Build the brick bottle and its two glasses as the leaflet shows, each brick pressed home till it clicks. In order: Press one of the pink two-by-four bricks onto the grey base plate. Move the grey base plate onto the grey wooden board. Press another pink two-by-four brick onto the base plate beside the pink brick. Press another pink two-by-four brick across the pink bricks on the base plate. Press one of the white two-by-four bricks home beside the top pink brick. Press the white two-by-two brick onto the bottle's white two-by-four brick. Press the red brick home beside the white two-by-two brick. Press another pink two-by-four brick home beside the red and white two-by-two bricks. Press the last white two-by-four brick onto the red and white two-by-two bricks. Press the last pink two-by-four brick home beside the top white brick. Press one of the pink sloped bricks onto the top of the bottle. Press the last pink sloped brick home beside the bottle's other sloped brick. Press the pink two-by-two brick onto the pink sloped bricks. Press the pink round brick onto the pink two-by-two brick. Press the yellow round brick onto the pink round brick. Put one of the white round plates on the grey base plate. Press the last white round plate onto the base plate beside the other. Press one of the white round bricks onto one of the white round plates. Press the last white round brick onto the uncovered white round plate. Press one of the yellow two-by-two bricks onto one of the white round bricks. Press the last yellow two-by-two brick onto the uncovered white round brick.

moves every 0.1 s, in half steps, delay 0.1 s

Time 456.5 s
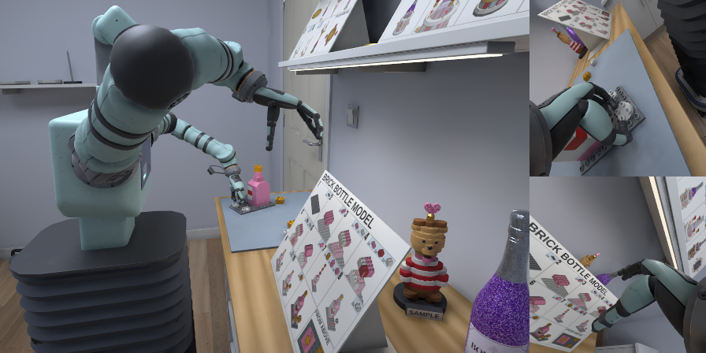C517 R510532414521595476597476493081t513490603i518589604m503589605e464499353 L469622560500600500445500583016t514480590i514441592m505463562e396545595

L499496504
L499498503
hold
hold
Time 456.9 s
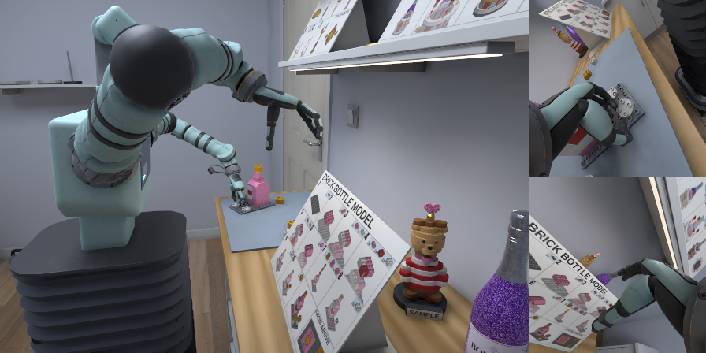C517 R510532414521595476597476492081t513490603i518589604m503589605e464499353 L469622561500600500445500583016t514480590i514441592m505463562e395545595

hold
hold
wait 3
L496496495500488500500t500502500i500498500
L495496491500474500500t499507500i499493500
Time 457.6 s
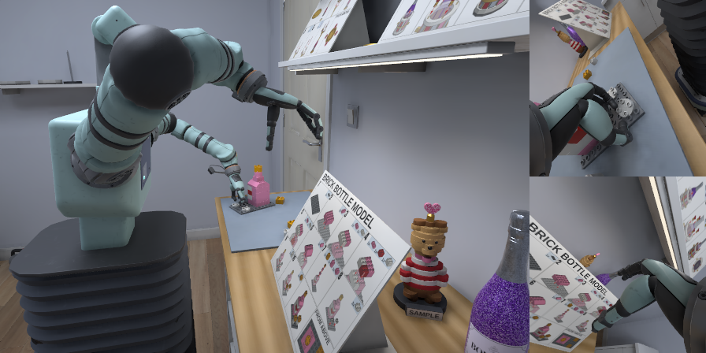C517 R510532414521595476597476492081t513490603i518589604m503589605e464499353 L469622561500600500444500583016t514480590i514441592m505463562e395545595

L494496489500470500500
L496498489500468500500
L495498491500468500500t500502500
L495496491500470500500
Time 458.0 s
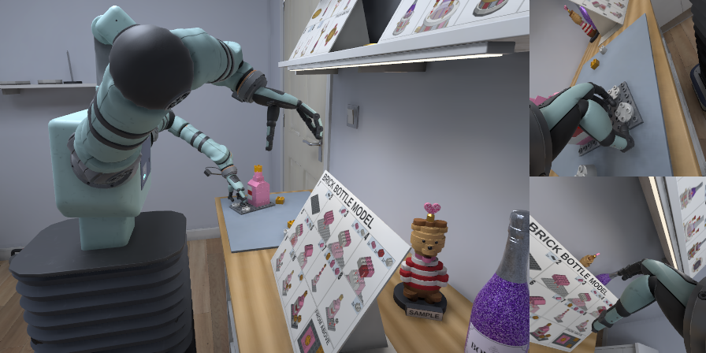C517 R510532414521595476597476492081t513490603i518589604m503589605e464499353 L468622559499600500426499567025t513487590i513434592m505463562e394541595

L497496491500470500500
L497498491500472500500
L497500492499482498500
L499502496e504500501
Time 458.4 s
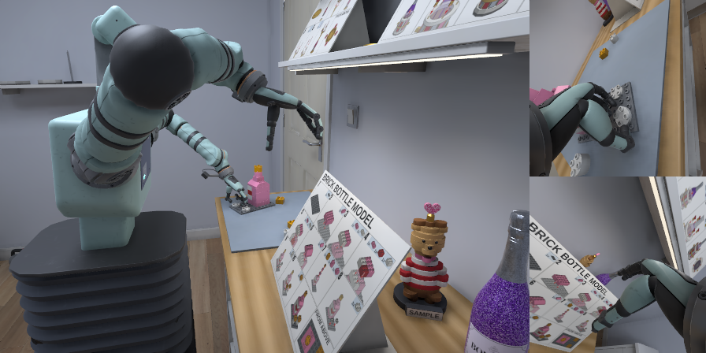C517 R510532414521595476597476492081t513490603i518589604m503589605e464499353 L468622557500600500413500550026t513487591i513434592m505463562e393538595

L497504499
L500504500
hold
hold
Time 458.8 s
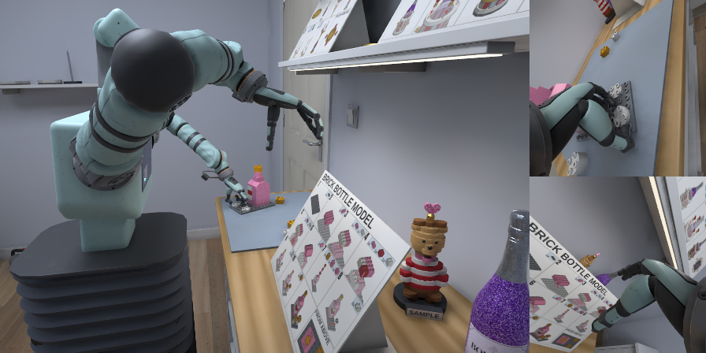C517 R511532414521595476597476493081t513490603i518589604m503589605e464500353 L468623557500600500413500549026t513487591i513434592m505463562e394539595

hold
hold
hold
hold
hold
